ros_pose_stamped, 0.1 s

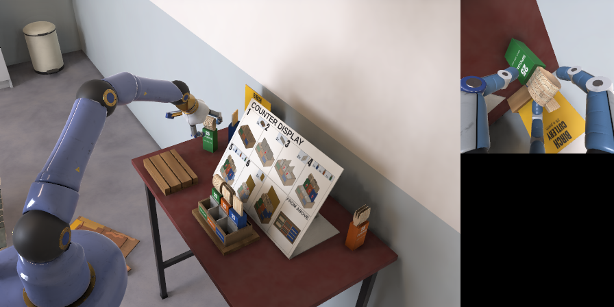R 755 273 921, 59 16 -79, 77 21 61, 62, tips 0 -39 146, 34 20 147, -34 20 147. Base. Camera -109 -731 1812, 55 57 -61, 72 -69 1
pose: {position: {x: 0.7553, y: 0.2734, z: 0.9213}, orientation: {x: 0.576, y: 0.751, z: 0.255, w: 0.196}}
gripper: {position: 0.0622}
thumb: {thumb_x: 0.0000, thumb_y: -0.0387, thumb_z: 0.1465}
index: {index_x: 0.0341, index_y: 0.0196, index_z: 0.1467}
middle: {middle_x: -0.0339, middle_y: 0.0197, middle_z: 0.1468}
base: {forward: 0.0000, left: 0.0000, turn_left: 0.000}

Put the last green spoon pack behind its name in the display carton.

pose: {position: {x: 0.7553, y: 0.2732, z: 0.9215}, orientation: {x: 0.577, y: 0.751, z: 0.255, w: 0.196}}
gripper: {position: 0.0488}
index: {index_x: 0.0251, index_y: 0.0146, index_z: 0.1477}
middle: {middle_x: -0.0249, middle_y: 0.0147, middle_z: 0.1478}
base: {forward: 0.0000, left: -0.0001, turn_left: 0.000}
